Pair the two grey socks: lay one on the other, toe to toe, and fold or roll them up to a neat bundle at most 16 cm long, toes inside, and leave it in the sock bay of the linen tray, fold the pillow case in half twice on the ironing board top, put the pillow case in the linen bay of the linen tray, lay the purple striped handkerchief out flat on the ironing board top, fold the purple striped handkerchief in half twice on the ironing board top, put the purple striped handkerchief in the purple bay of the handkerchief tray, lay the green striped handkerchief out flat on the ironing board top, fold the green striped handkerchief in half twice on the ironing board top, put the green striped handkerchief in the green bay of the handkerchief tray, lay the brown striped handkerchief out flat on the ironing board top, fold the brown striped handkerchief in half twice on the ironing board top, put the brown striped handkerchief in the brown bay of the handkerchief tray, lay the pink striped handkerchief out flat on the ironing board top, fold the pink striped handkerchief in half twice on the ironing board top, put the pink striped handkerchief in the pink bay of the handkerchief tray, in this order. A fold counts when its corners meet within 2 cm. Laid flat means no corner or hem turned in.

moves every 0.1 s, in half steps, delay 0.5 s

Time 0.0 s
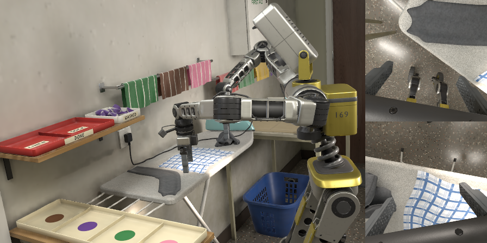C514 R538635717500600500486500401110e592545750 L491635622500600500514500599110e527569561

hold
E509499
E533497
E565495
E598493
E622491
E634490
E630490
E613491
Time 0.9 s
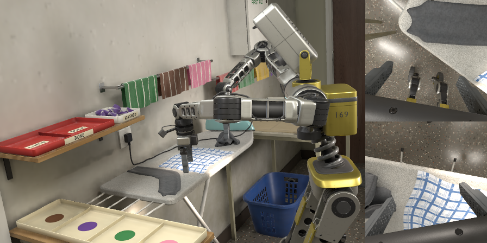C514 R538635717500600500486500401110e592545750 L491635622500600500514500599110e527569561

E583493
hold
hold
hold
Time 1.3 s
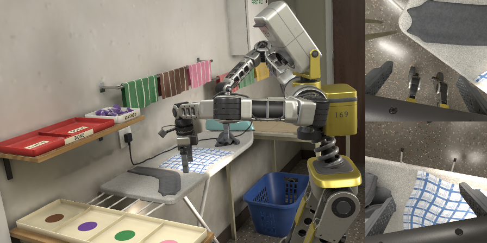C514 R538635717500600500486500401110e592545750 L491635622500600500514500599110e527569561

hold
hold
hold
hold
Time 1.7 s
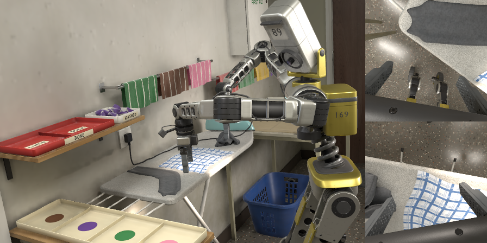C514 R538635717500600500486500401110e592545750 L491635622500600500514500599110e527569561

E497500
E482499
E457498
E425497
E395497
E371496
E354495
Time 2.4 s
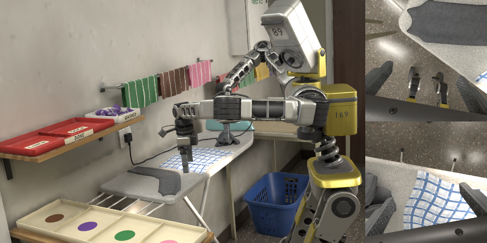C514 R538635717500600500486500401110e592545750 L491635622500600500514500599110e527569561

E346494
E347495
E358495
E377496
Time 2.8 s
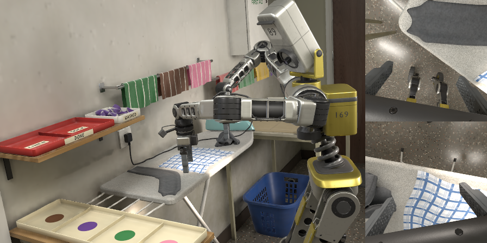C514 R538635717500600500486500401110e592545750 L491635622500600500514500599110e527569561

E404496
E437498
hold
hold
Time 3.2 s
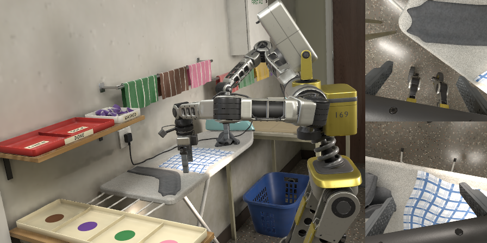C514 R538635717500600500486500401110e592545750 L491635622500600500514500599110e527569561

hold
hold
hold
hold
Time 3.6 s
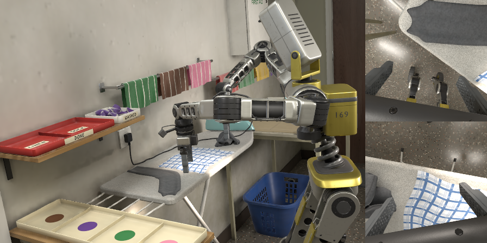C514 R538635717500600500486500401110e592545750 L491635622500600500514500599110e527569561

hold
E508507
E532529
E564559
E595588
E612605
E613605
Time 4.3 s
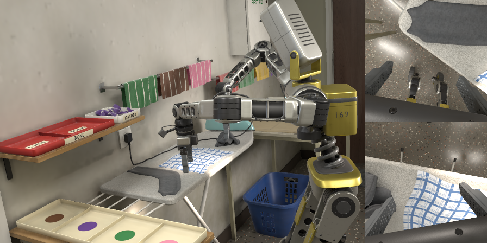C514 R538635717500600500486500401110e592545750 L491635622500600500514500599110e527569561

E595588
E562558
hold
hold
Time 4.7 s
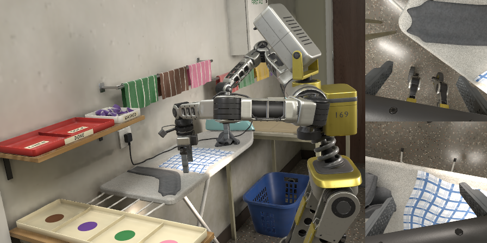C514 R538635717500600500486500401110e592545750 L491635622500600500514500599110e527569561

hold
hold
hold
hold
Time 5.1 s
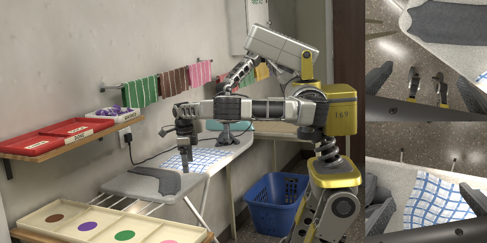C514 R538635717500600500486500401110e592545750 L491635622500600500514500599110e527569561

hold
L502500500
L504500499 B502500500
L506500499 B504500500
L508500499 B505500500
L512500498 B506500500
L516500498 B508500500
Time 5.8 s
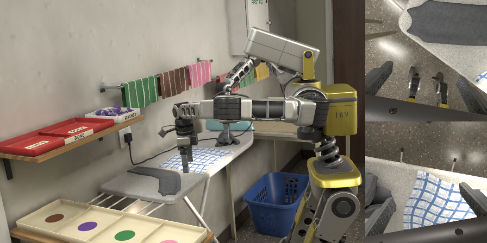C514 R538635717500600500486500401110e592545750 L491635622500600500514500599110e527569561

L518500497 B509500500
L520500497 B510500500
L524500497 B512500500
L526500496 B513500500
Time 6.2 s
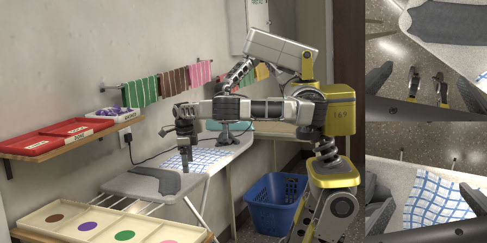C514 R537635717500600500486500401110e590545751 L491635622500600500514500599110e525569560

L526502496 B513500500
L528500496 B514500500
L530500496 B515500500
L528500496 B516500500
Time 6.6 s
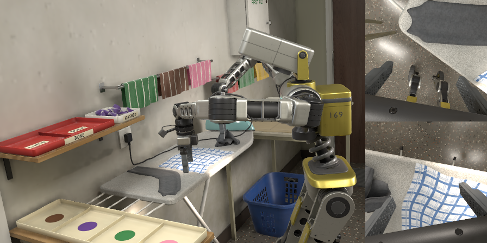C514 R532635718500600500486500401110e585545751 L491635622500600500514500599110e522568558

L530500496 B516500500
L532500495 B516500500
L532500495 B516500500
L532500495 B516500500
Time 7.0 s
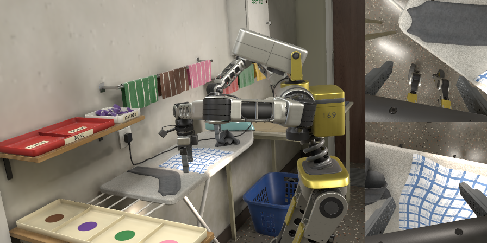C514 R526635719500600500486500401110e579545752 L491635622500600500514500599110e517568556

L532500495 B516500500
L530500496e505490491 B516500500
L528500496 B515500500
L528500496 B514500500
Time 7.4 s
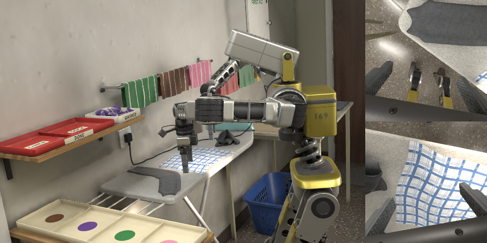C514 R519635720500600500486500401110e572545753 L491635622500600500514500599110e511567554

L528500496 B514500500
L526500496 B513500500
L522500497 B512500500
L522500497 B511500500
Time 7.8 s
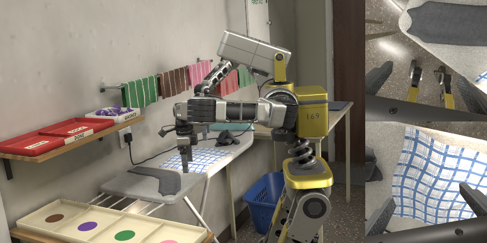C514 R512635721500600500486500401110e565545754 L491635622500600500514500599110e505566553

L520500497 B510500500
L516500498 B509500500
L514500498 B507500500
L512500498 B505500500
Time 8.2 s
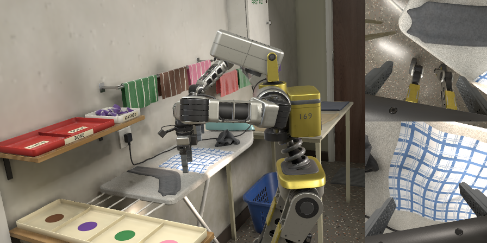C514 R506635721500600500486500401110e559545755 L491635622500600500514500599110e500565552

L508500499 B504500500
L504498499 B503500500
L504500499
L508500499 B500500499
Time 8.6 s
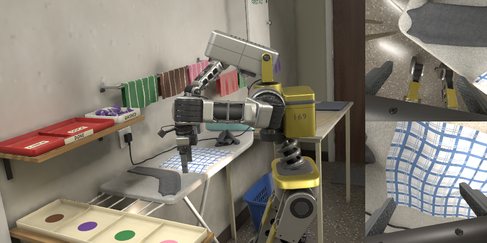C514 R502635722500600500486500401110e555545756 L490635623500600500514500599110e496565552

R502500502 L506500497 B500500497
R505500503 L501500496 B500500495
R505500503500502500500 L501500496500498500500 B500500494
R505500503 L501500494 B500500492
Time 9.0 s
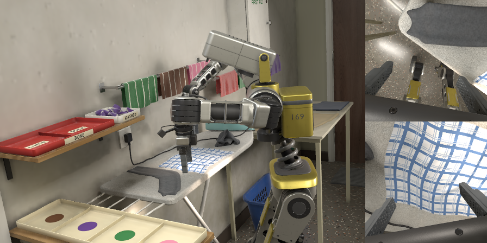C514 R500635722500600500486500401110e554545756 L490635623500600500514500599110e495565552

R505500505500502500500 L501500492500498500500 B500500490
R505500505 L502500489500496500500 B500500488
R505500505500502500500 L502500489500496500500 B500500486
R505500505 L502500487500496500500 B500500484
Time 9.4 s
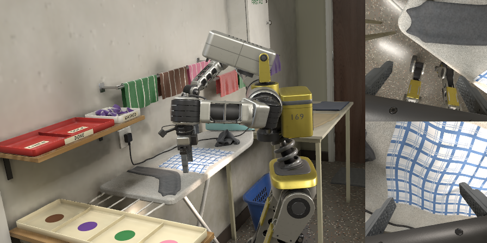C514 R502635724500600500484500401110e556545757 L491635623500600500515500599110e495565552

R505500503 L503500483500494500500 B500500483
R505500503500502500500 L504500481500494500500 B500500482
L503500479500494500500 B500500481
R503500503 L503500479500492500500 B500500480
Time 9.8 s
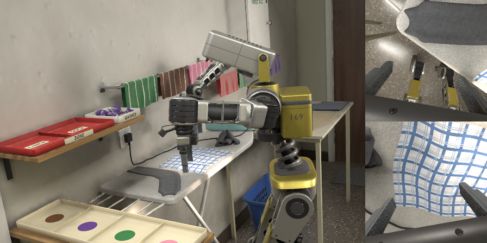C514 R506635727500600500480500402110e562545758 L491635624500600500516500599110e493565553

R505500503 L502500477500492500500 B500500479
L504500476500492500500 B500500478
R502500501500502500500 L505500474500492500500 B500500477
L504500474498492501500e516496476 B500500477
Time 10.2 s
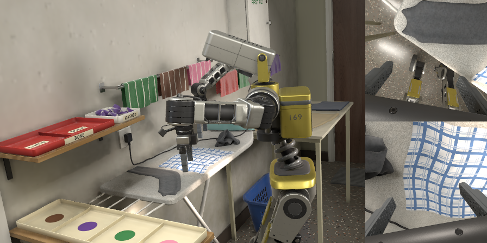C514 R512635732500600500473500404110e570546759 L491635625500600500517500599110e490566554

R503500501 L504500473498492501500 B500500476
L503500473500490500500 B500500476
L504500471499490498500 B500500477
L505500470500492500500 B500500477
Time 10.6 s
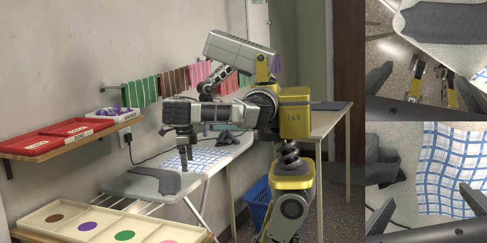C514 R519635737500600500467500406110e580546760 L491635626500600501518499598110e487567554

L505500470500492500500 B500500477
L503500472500490500500 B500500478
R497500499 L504500474500490500500 B500500479
L505500473500492500500 B500500479
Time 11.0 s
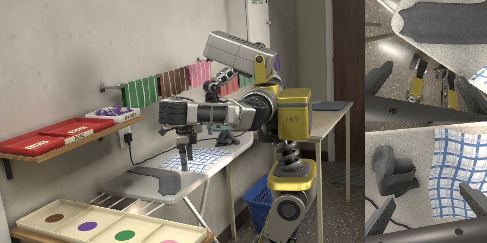C514 R527635741500600500459500409110e590547760 L491635626500600500518500598110e484567555

R497500499 L505500473500492500500 B500500480
R497500499500498500500 L504500473500492500500 B500500482
R495500498 L503500476499492498500 B500500484
R495500498 L504500477499492498500 B500500485
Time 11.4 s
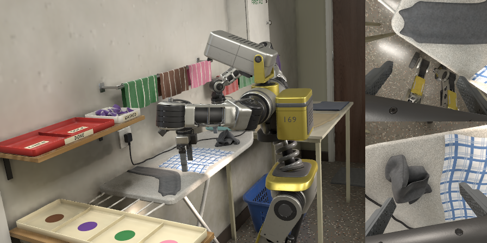C514 R534635745500600500453500412110e598547759 L491635626500600500518500598110e483569555

R496500498 L503502480498494501500 B500500486
R496500498500498500500 L503500482498494501500 B500500488
R495500499 L503500482500494500500 B500500490
R495500499 L502500485 B500500491
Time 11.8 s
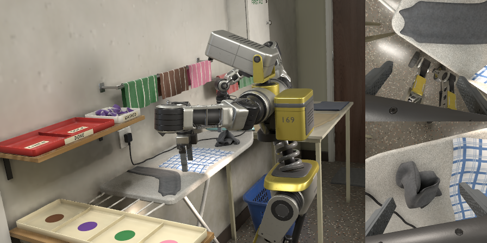C514 R540635747500600500448500414110e604547758 L491635625500600501518499598110e482571554

R493500497500498500500 L502500487500498500500 B500500493
R493500497 L501500490500496500500 B500500495
R492500498500498500500 L500500493
R492500498 L500500493500498500500
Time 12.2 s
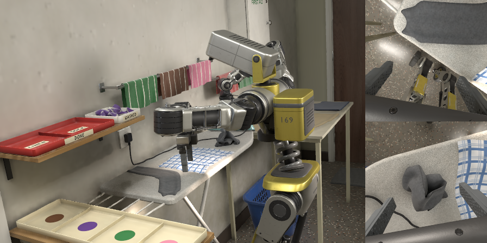C514 R543635748500600500446500416110e607546757 L491635625500600500516500599110e481573553

R494500499500498500500 L501500494500498500500
R496500498 L501500497
hold
hold
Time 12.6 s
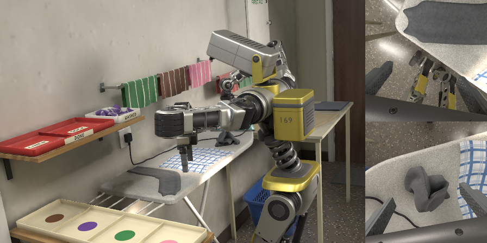C514 R544635748500600500445500417110e607546756 L491635624500600500516500599110e482574552

E500499
E493486
E481462
E470440
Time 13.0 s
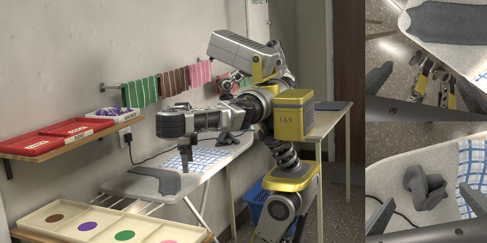C514 R543635748500600500446500416110e606546756 L491635623500600500515500599110e483574551

E467434
E475450
hold
hold
hold
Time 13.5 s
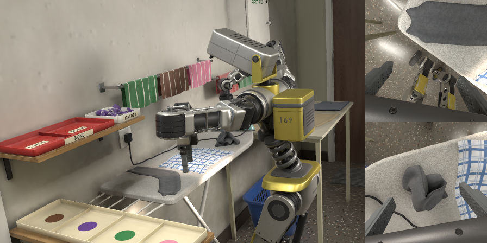C514 R543635748500600500446500416110e606546756 L491635623500600500515500599110e483574551

hold
hold
hold
R498498501500508500500
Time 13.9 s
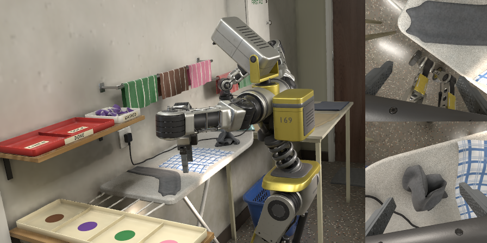C514 R543635748500600500446500416110e606546756 L491635623500600500515500599110e483574551

R495496504500516500495
R493496504500524500500
R493494504500530500497
R492494507500532500500
R491494505500532500497
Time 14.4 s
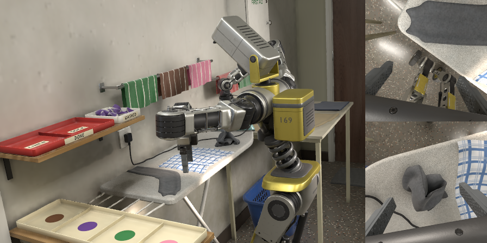C514 R543635748500600500444500417110e606546756 L491635623500600500515500599110e483574551

R491496505500534500500
R491498505500534500497
R490498504500532500500
R488498505500532500497
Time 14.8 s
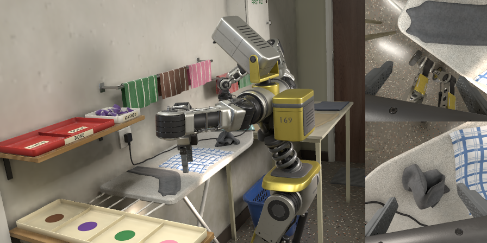C514 R541634749500600500428500431102e604544755 L491635623500600500515500599110e483574551

R488498505500532500500
R490498506500532500497e490500501
R490498506500532500500
R490500506500532500497e493508504
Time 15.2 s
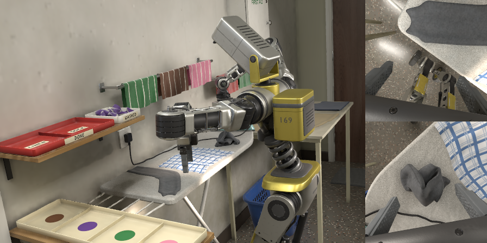C514 R539633750500600500412500452096e602542754 L491635623500600500515500599110e483574551

R490500504500532500500
R491500505500532500497e495508504
R491500505500532500500
R491500505500532500497
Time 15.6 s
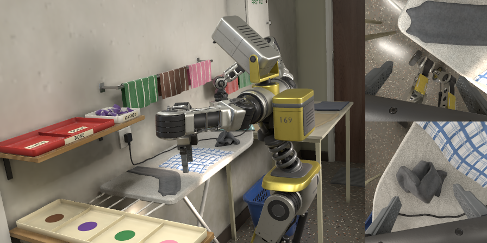C514 R536633751500600500403500475090e599541754 L491635623500600500515500599110e482574551

R491500505500532500500e494504502
R491500505500532500497e499514508
R491500508500532500500
R491500508500532500497
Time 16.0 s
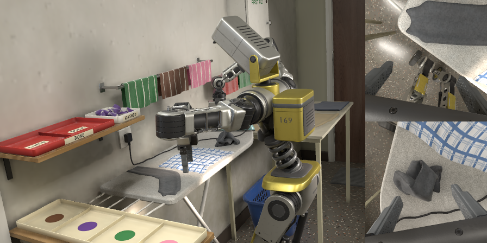C514 R534633753500600500400500500084e598543754 L491635623500600500515500599110e483575551

R491502505500532500500
R490502504500532500497e493504504
R491502505500532500500
R490502506500532500497e494508505
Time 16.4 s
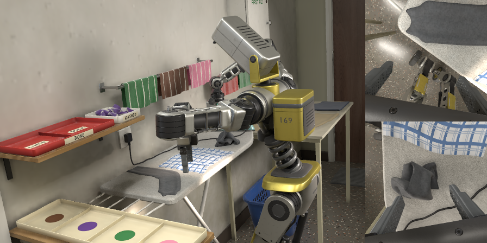C514 R532633754500600500403500525078e596544755 L491635623500600500515500599110e483575551

R490504506500532500500
R490504506500532500497
R491506505500532500500e491508502
R490506504500532500497e495516507
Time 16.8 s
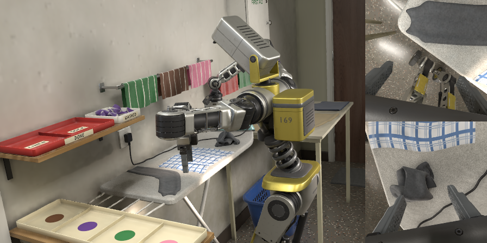C514 R530633755500600499412500548072e594544755 L491635623500600500515500599110e482574551

R491508505500532500500
R491506505501532502497
R490506506501532502500
R490506506500532500497
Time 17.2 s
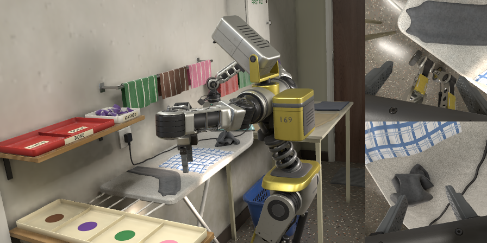C514 R528634756500600499427501569066e592545756 L491635623500600500515500599110e482574551

R490508506499532498500e488510505
R488510508500532500497e492518509
R488510505500532500500
R488508505500532500497
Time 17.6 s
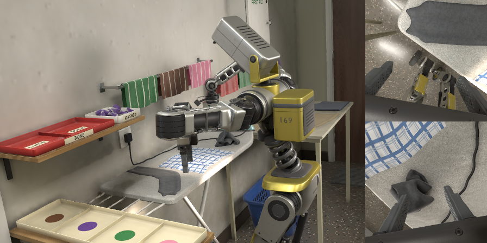C514 R526635758500600500447500585060e590546756 L491635623500600500515500599110e483574551

R488506505500532500500
R491508505500532500500
R493506504500524500500
R494504502500516500500
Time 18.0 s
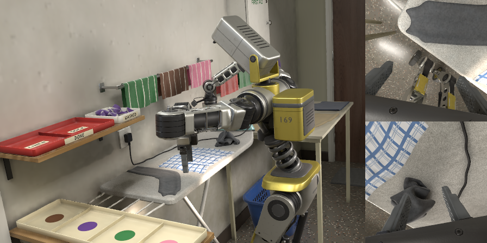C514 R524637759500600499469501595054e587548756 L491635623500600500515500599110e482574551

hold
R498500501501502502503
hold
R500498500500500500496
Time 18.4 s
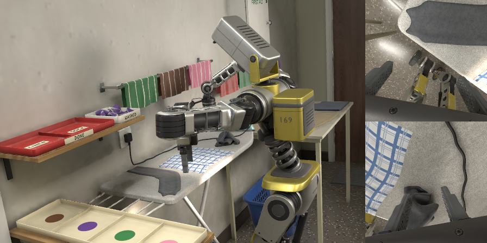C514 R521639760500600499492501600051e584548756 L491635623500600500515500599110e482574551

hold
R500500500
hold
hold
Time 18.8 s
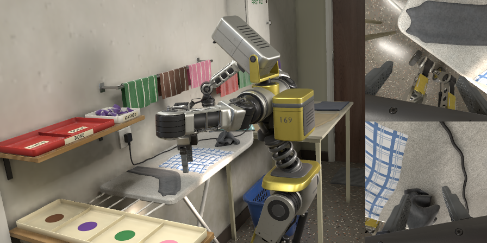C514 R521639760500600500495500600054e583548755 L491635623500600500515500599110e482574551

R509490495500506500500e518506508
R519480491500516500503e533506511
R526478490500524500500
R531478486500528500500
R534482484502528499500
R538492485502530499503
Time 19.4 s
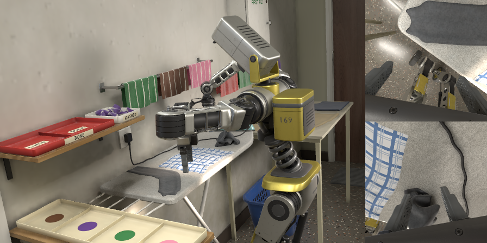C514 R521639760500600500496500600050e585548756 L491635623500600500515500599110e483574551

R541498486500530500500
R544500483500530500500e540498500
R544504483499530498500
R545508484499530498500
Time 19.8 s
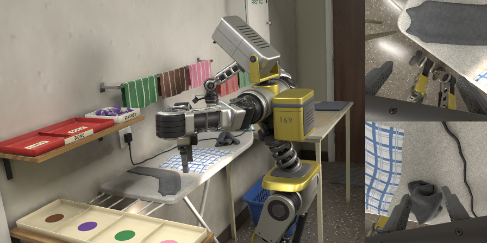C514 R527634757499600500514500599053e592546756 L491635623500600500515500599110e483574551

R539512484500526500500
R531520484500520500505
R521536487500512500500
R512550492
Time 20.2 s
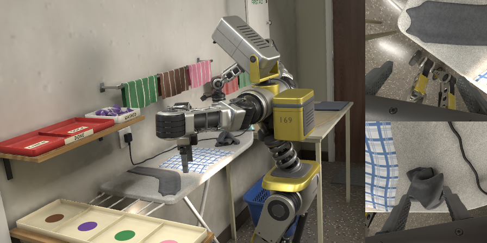C514 R536633754500600501537500593056e601544756 L491635623500600500515500599110e483575551

R506558495499500498497
R503558497
R500546500
R500530500
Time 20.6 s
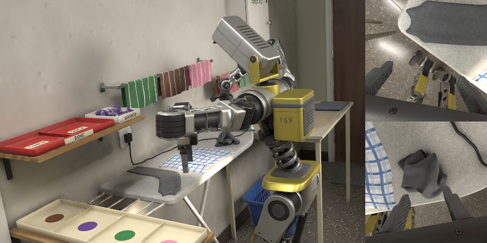C514 R544637750499600500553500585061e605545755 L491635623500600500515500599110e483574551

R500514500
R501504502
hold
hold
